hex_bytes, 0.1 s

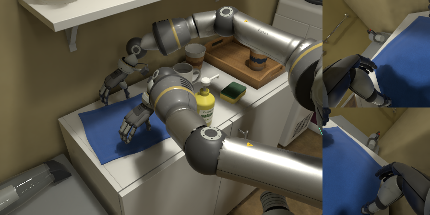R -169 643 818, -1 100 0, -89 -1 -46, 70, tips 13 -2 105, 18 81 106, 3 81 105, -10 82 102, -24 82 89. L -84 638 642, 0 100 0, 89 0 46, 70, tips 13 2 105, 18 -80 105, 3 -81 105, -10 -82 102, -24 -81 89. Camera 696, -1 64 77, 100 1 0

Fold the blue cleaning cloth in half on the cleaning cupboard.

7FD81F80981B8107E120680080080080080080080080080080080080080080080080F7F38187F38137EB212800800800800800800800800800800800800800800800
